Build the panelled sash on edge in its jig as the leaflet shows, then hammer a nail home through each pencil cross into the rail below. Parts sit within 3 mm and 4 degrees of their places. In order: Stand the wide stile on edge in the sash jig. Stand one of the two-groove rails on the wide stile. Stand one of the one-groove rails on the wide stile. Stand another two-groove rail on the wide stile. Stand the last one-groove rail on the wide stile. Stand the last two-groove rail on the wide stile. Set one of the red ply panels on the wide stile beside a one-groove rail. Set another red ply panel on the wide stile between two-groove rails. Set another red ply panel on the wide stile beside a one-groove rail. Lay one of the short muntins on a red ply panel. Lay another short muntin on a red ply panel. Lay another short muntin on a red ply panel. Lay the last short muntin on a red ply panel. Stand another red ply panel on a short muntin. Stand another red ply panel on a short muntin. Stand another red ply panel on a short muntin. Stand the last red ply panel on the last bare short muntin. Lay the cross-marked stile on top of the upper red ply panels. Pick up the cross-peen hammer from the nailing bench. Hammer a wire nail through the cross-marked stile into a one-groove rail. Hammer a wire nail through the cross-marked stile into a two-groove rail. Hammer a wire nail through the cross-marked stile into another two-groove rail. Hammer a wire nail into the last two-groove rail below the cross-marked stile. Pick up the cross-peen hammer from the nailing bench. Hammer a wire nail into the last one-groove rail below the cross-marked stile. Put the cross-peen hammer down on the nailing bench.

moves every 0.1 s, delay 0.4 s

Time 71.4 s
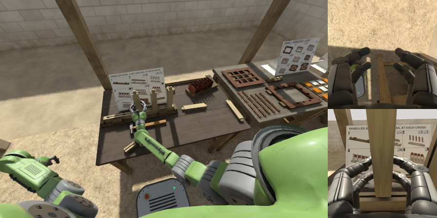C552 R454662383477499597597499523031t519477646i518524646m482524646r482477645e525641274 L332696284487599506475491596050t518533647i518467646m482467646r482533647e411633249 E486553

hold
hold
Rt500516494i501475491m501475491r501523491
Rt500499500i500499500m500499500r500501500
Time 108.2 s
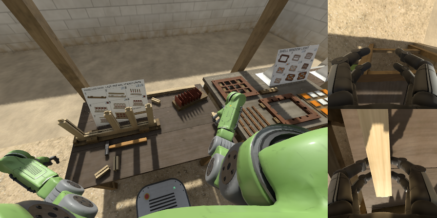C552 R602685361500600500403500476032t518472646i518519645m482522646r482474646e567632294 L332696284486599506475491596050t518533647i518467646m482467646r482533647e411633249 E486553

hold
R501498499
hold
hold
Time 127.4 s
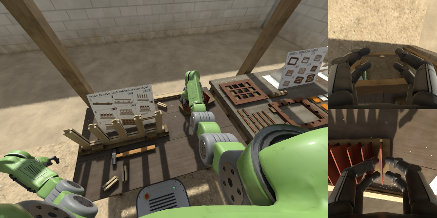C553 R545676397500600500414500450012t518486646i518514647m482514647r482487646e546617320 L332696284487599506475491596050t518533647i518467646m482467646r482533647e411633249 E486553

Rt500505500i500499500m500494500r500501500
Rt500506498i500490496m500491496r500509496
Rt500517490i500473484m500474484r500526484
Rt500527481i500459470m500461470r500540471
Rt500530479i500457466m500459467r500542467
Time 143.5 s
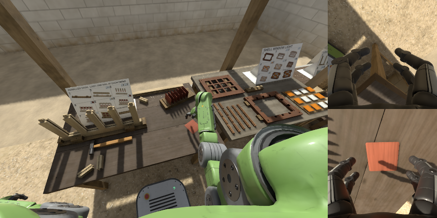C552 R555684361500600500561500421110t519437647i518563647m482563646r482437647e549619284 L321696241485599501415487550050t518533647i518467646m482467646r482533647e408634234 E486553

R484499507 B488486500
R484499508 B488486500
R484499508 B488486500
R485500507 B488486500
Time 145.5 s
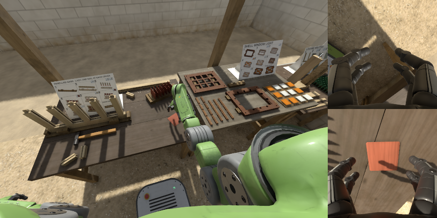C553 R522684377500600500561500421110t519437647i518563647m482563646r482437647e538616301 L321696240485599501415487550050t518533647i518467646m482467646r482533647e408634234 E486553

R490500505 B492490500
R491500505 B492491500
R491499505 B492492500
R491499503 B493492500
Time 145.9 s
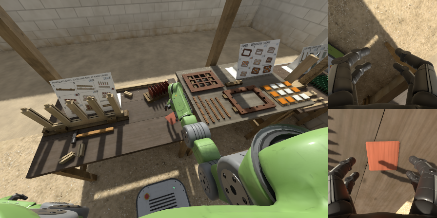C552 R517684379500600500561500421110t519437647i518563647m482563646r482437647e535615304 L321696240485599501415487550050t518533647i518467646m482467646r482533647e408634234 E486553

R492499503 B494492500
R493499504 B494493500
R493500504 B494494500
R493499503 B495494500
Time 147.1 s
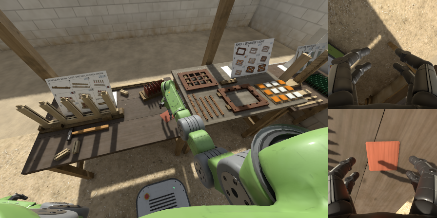C552 R507684384500600500561500421110t519437647i518563647m482563646r482437647e530612310 L321696240485599501415487550050t518533647i518467646m482467646r482533647e408634234 E486553

hold
R500498500
hold
hold
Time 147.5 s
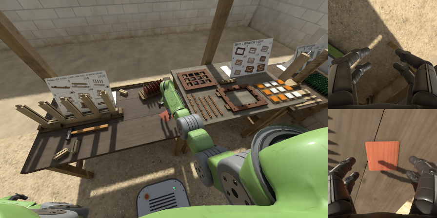C552 R506684384500600500561500421110t519437647i518563647m482563646r482437647e529611311 L321696240485599501415487550050t518533647i518467646m482467646r482533647e407634234 E486553

hold
R502511499t500505500i500496500m500495500r500505500
R503522499
R503525499500501500500i500496500
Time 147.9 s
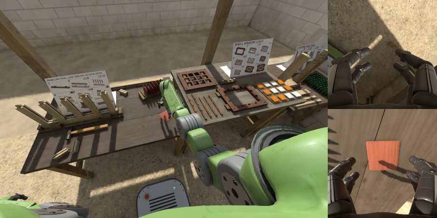C552 R506684385500600500561500421110t519437647i518563647m482563646r482437647e529611312 L321696240485599501415487550050t518533647i518467646m482467646r482533647e408634234 E486553

R502520500t500506500i500491501m500490501r500510501
R501516499t500499500i500499500m500499500r500501500
R501512498t500502501i500494501m500494501r500506501
R501506499t500498499i500503499m500504499r500496499
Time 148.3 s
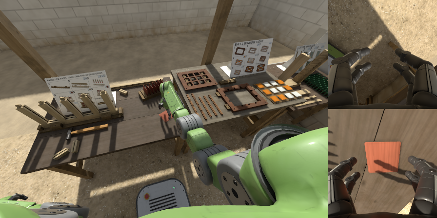C552 R506690385500600500561500421102t519441647i518560647m482559646r482441647e529613313 L321696240485599501415487550050t518533647i518467646m482467646r482533647e408634234 E486553

Rt500499499
hold
Rm500502500r500498500
R501500499
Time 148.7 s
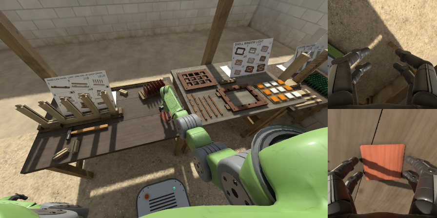C552 R506696385500600500561500420095t519443647i518555648m482554647r482446647e529614313 L321696240485599501415487550050t518533647i518467646m482467646r482533647e408634234 E486553

R501501499
R501503499
R502504500
R502504499
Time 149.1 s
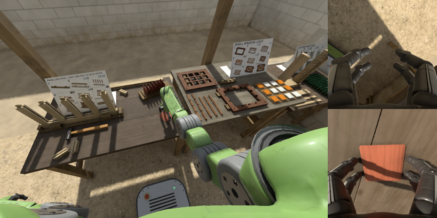C552 R506696385500600500561500420100t519442646i518558647m482558646r482442647e529615313 L321696240485599501415487550050t518533647i518467646m482467646r482533647e408634234 E486553

R502506499
R501499499
hold
hold
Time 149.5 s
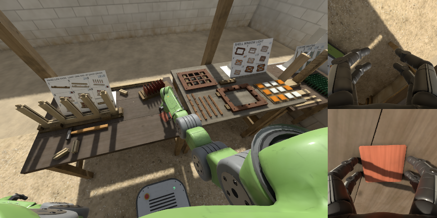C552 R506697385500600500560500420101t519442646i518558646m482559646r482442647e529614314 L321696240485599501415487550050t518533647i518467646m482467646r482533647e408634235 E486553

hold
hold
hold
R502499497500501500500t500503500i500499500m500499500
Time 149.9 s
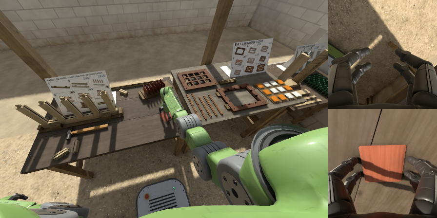C553 R506697385500600500561500420101t519442646i518558646m482558646r482442647e529614313 L321696240485599501415487551050t518533647i518467646m482467646r482533647e407634234 E486553

R503499496500503500500t500509501i500488501m500488501r500511501
R503499495500505500500t500503500i500497500m500497500r500502500
R503499495500506500500t500504501i500493501m500493501r500507501
R503500493500508500500t500505500i500493500m500492500r500507500
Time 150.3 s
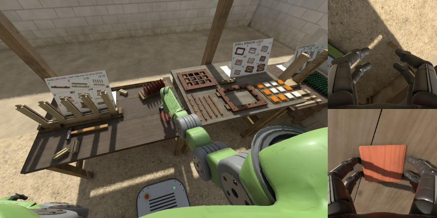C552 R506697385500600500560500420100t519442646i518558646m482558646r482442647e529615313 L321696240485599501415487550050t518533647i518467646m482467646r482533647e408634234 E486553

R503500491500510500500m500492500
R503500489500512500500t500506500i500493500m500493500r500507500
R504501487499513500500m500495500r500507500
R504501487499514500500t500502500i500498500m500498500r500504500
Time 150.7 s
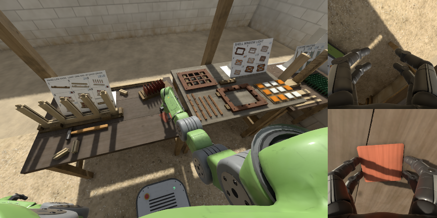C552 R507697383500600500553500415085t519448647i518550647m482550647r482449647e530616311 L321696240485599501415487550050t518533647i518467646m482467646r482533647e408634234 E486553

R504502487499514499500t500504500i500497500m500496500r500505500
R504502487499511499500t500502500i500499500m500498500r500503500
R505501485500508500500t500501500i500501500m500499500r500502500
R506502481499505500500t500499500i500503500m500501500r500501500
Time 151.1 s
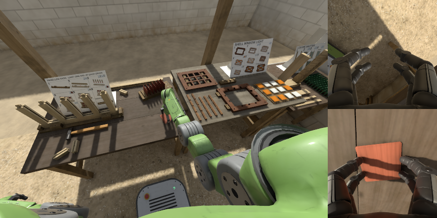C552 R508696379500600501537501407075t519453647i518544647m482545647r482453647e531620306 L321696240485599501415487550050t518533647i518467646m482467646r482533647e408634234 E486553

R506502478
R506501476i500503500m500502500r500500499
R507501476500500500500t500497500i500500499m500499500r500502500
R507501476t500499500i500506500m500506500r500496500
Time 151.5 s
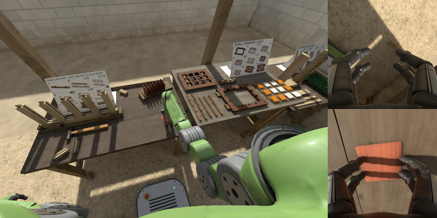C552 R510696373501600501525500403074t519454647i518544647m482545647r482453647e533623300 L321696240485599501415487550050t518533647i518467646m482467646r482533647e408634234 E486553

R507501476t500503500i500499500m500499500r500503500
R506501476t500495500i500506500m500506500r500496500
R506501476
R507501476
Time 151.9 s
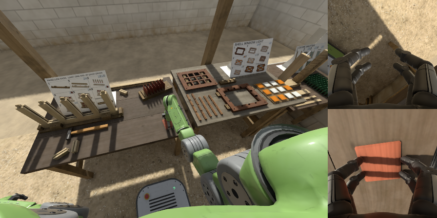C552 R512696364501600501525501403078t519452647i518546647m482546647r482452647e536626290 L321696241485599501415487550050t518533647i518467646m482467646r482533647e407634235 E486553

R507501476
R507501477
R507501477t500503500i500494500m500494500r500507500
R507501477t500501500i500501500m500501500r500501500
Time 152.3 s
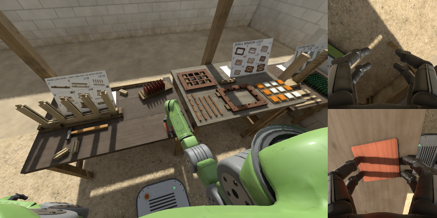C552 R514696355501600501525501403089t519447647i518551647m482551647r482447647e538629281 L321696241485599501415487550050t518533647i518467646m482467646r482533647e407634235 E486553

R506501479
R504501486
hold
Rr500499500
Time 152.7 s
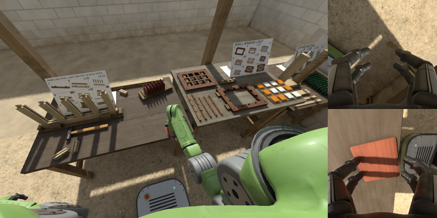C552 R517696346501600501525501403086t519448646i518549647m482549647r482450647e541630272 L321696241485599501415487550050t518533647i518467646m482467646r482533647e407634235 E486553

hold
R501500500
R501493499t500499500i500502500m500502500r500498500
R501485499t500496500i500505500m500505500r500495500
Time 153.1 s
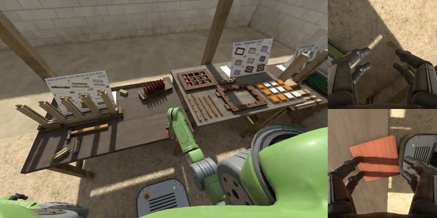C552 R517696342501600501525501403090t519447646i518552647m482552647r482448647e542630269 L321696241485599501415487550050t518533647i518467646m482467646r482533647e407634235 E486553

R501479500t500494500i500507500m500507500r500493500
R501478500t500495500r500494500
R501479500t500497500
R501482500
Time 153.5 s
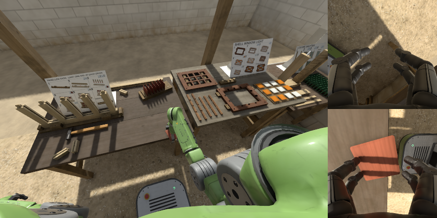C552 R517693342501600500525500403093t519445646i518554647m482554647r482446647e542629269 L321696241485599501415487550050t518533647i518467646m482467646r482533647e407634235 E486553

R501489500
hold
hold
hold
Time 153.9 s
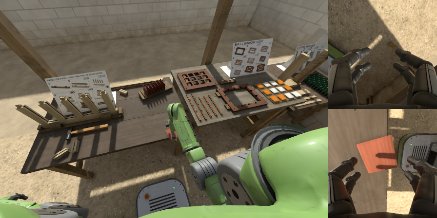C552 R517685342501600500525500403103t519440646i518559647m482559647r482440647e542627269 L321696241485599501415487550050t518533647i518467646m482467646r482533647e407634235 E486553

R502506502500495500500
R503512504500489501500
R504516506500486501500
R504516506500487501500
R504515504500490500500
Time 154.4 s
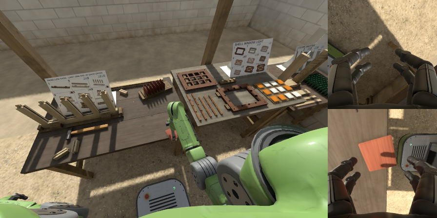C552 R517684342501600500525500403103t519440646i518559647m482559647r482440647e542627270 L321696241485599501415487550050t518533647i518467646m482467646r482533647e407634235 E486553

R503513502501494500500
R502511501
R501510500
R501506499500500500500
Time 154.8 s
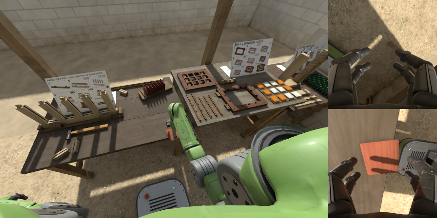C552 R518691345500600499542500409103t519440646i518560647m482559647r482440647e542628272 L321696241485599501415487550050t518533647i518467646m482467646r482533647e407634235 E486553

R501502499
hold
hold
R501500499
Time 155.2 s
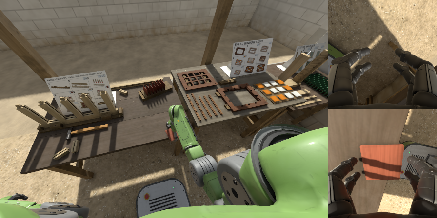C552 R519696345500600500545500411103t519440646i518560647m482559647r482440647e542629272 L321696241485599501415487550050t518533647i518467646m482467646r482533647e407634235 E486553

R501501500
R501502500
R501503500
R501503499
R501502499
R501503499
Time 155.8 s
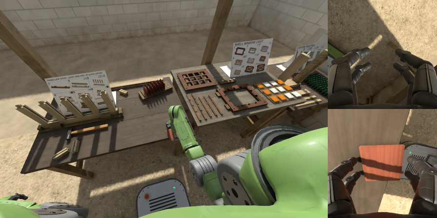C552 R519696345500600500546500411103t519440646i518560647m482559647r482440647e542629272 L321696241485599501415487550050t518533647i518467646m482467646r482533647e407634235 E486553

R501504499
R501500500500500500500
R501499499
hold
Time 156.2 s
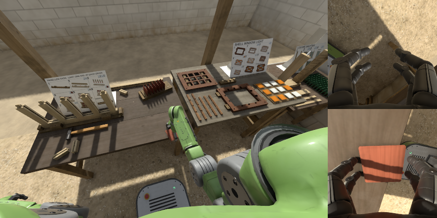C552 R519697346500600500546500411103t519440646i518560647m482559647r482440647e542630272 L321696241485599501415487550050t518533647i518467646m482467646r482533647e407634235 E486553

hold
hold
hold
R502500497
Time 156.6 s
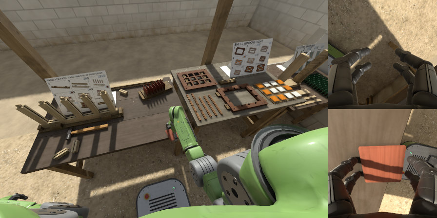C552 R519697345500600501546500411103t519440646i518560647m482559647r482440647e542630272 L321696241485599501415487550050t518533647i518467646m482467646r482533647e407634235 E486553

R503500495
R504500493
R504500494
R504500494
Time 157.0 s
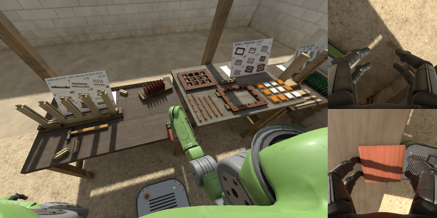C552 R519697345500600500546500411103t519440646i518560647m482559647r482440647e542630271 L321696241485599501415487550050t518533647i518467646m482467646r482533647e407634235 E486553

R503500495
R503500496r500501500
hold
R502500498
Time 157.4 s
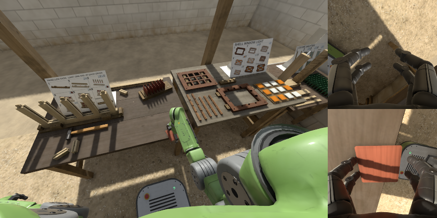C552 R520697343500600501546500411103t519440646i518560647m482559647r482439647e543630269 L321696241485599501415487550050t518533647i518467646m482467646r482533647e407634235 E486553

R501498499
R501491499
R500483500
R500479501
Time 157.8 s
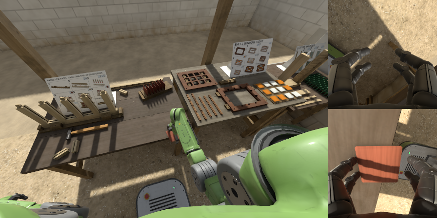C552 R521697342500600500546500411104t519440646i518560647m482559647r482439646e543630268 L321696241485599501415487550050t518533647i518467646m482467646r482533647e407634235 E486553

R500478500
R501479500
R501482500
R501490500
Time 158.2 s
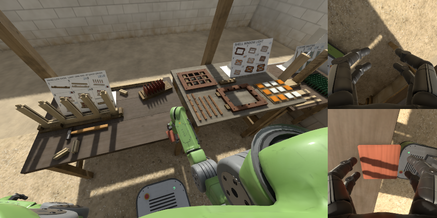C552 R520692342500600501546500411103t519440646i518560647m482559647r482440646e543628268 L321696241485599501415487550050t518533647i518467646m482467646r482533647e407634235 E486553

hold
R501499500
hold
B500499500
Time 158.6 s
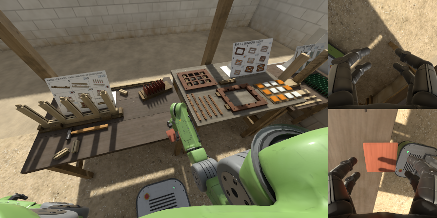C552 R520685342500600501546500411103t519440646i518560647m482559647r482440646e543626268 L321696241485599501415487550050t518533647i518467646m482467646r482533647e407634235 E486553

R501500499 B496491500
B490477500
B484463500
B481456500
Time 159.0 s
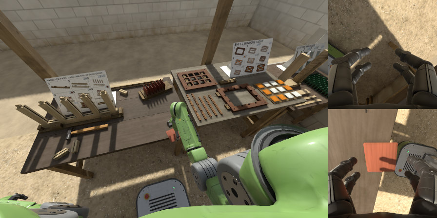C552 R521685342500600500546500411103t519440646i518560647m482559647r482440646e543626268 L321696241485599501415487550050t518533647i518467646m482467646r482533647e407634235 E486553

B481457500
B485465500
B492481500
hold
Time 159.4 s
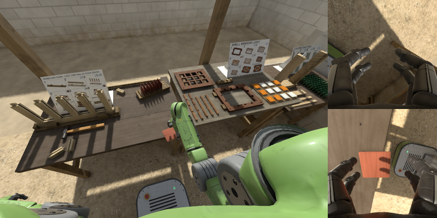C552 R522685342500600500546500411103t519440646i518560647m482559647r482440646e545626268 L322696241485599501415487551050t518533647i518467646m482467646r482533647e410634234 E486553

hold
hold
hold
hold
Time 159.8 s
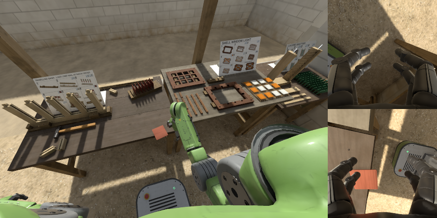C552 R518685342499600500546501411103t519440646i518560647m482559647r482440646e539626269 L319695241484599501415486550050t518533647i518467646m482467646r482533647e404634235 E486553

hold
hold
hold
hold
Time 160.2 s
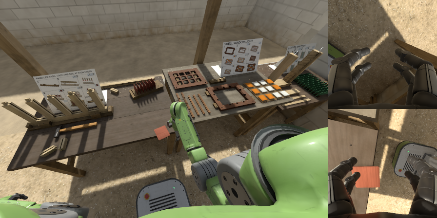C552 R521685342500600500546500411103t519440646i518560647m482559647r482440646e544626268 L322696241485599501415487551050t518533647i518467646m482467646r482533647e408634235 E486553

hold
R502501490502495495500t500504500i500497500m500497500r500504500
R503502480505489490500t500510500i500491500m500491500r500510500
R502504470508483486500t500512500i500488500m500489500r500512500
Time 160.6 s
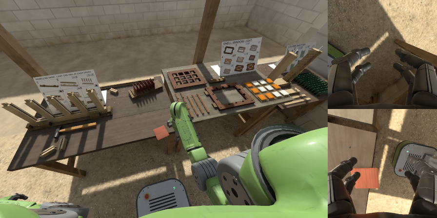C552 R520685342500600500546500411103t519440646i518560647m482559647r482440646e543626268 L321697241485599501415487550050t518533647i518467646m482467646r482533647e407634235 E486553

R502505465509480483500i500488500m500489500r500512500
R502506462509479480500t500505500i500488500m500489500r500512500
R502506462509478480500t500504500i500488500m500488500r500512500
R501506465510478480500t500505500i500488500m500488500r500512500
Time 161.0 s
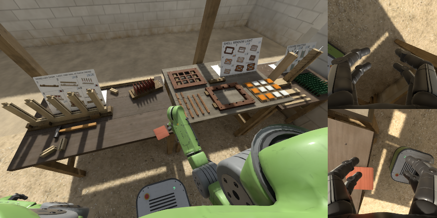C552 R521685335512599507557499418087t519449646i518552647m482552647r482448646e545626260 L321696241485599501415487550050t518533647i518467646m482467646r482533647e407634234 E486553

R501507468510478480500t500507500i500488500m500488500r500512500
R501507473509478480500t500508500i500488500m500488500r500512500e525504497 Le500499500
R500508475509478480500t500511500i500488500m500488500r500512500e522507504
R499507479509478481500t500512500i500495500m500493500r500506500e517508509 Le500500500
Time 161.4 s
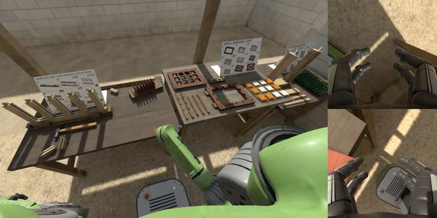C552 R522687321533590528578490439066t519456646i518538647m482538647r482462646e555626248 L321696241485599501415487550050t518533647i518467646m482467646r482533647e407634235 E486553

R499507482509478481500t500512500i500494500m500494500r500505500
R498507485509479480500t500508500i500499500m500499500r500501500
R498508487510479480500t500507498i500485496m500485496r500514496
R497507490510478481500t500501500i500498500m500498500r500502500
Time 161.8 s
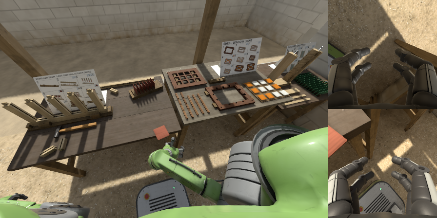C552 R522689312544573553589473463041t519468647i518525647m482525647r482476647e564628249 L321696241485599501415487550050t518533647i518467646m482467646r482533647e407634235 E486553

R498507492509478480500t500504499i500495498m500495498r500504499
R497507495509478480500t500514496i500485494m500485494r500515494
R496507497509478481500t500502501i500503501m500503501r500497501
R496507500509478481500
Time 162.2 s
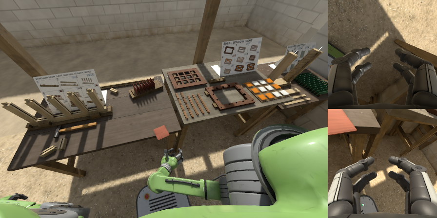C552 R521692307541551575586451486023t519477645i518516645m482516645r482484645e565629255 L321696241485599501415487550050t518533647i518467646m482467646r482533647e407634235 E486553

R496507502509478480500i500511504
R496507506510478480500
R495506509510478481500
R493506513509478481500
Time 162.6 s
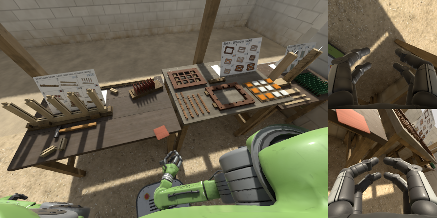C552 R518694306526530592571429503018t519482646i518516645m482516645r482484645e564631260 L321696241485599501415487550050t518533647i518467646m482467646r482533647e407634235 E486553

R493506516509478481500
R493506521510478480500
R492505523510478481500
R493504520508481484500
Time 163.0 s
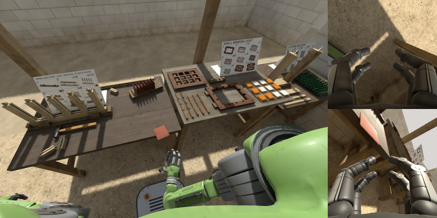C552 R515696310502512599546412510025t519479647i518520647m482520647r482479646e565633261 L321696241485599501415487550050t518533647i518467646m482467646r482533647e407634235 E486553

R495503516506484487500
R495502514506486488500
R497503513505487489500
R497503512504489491500
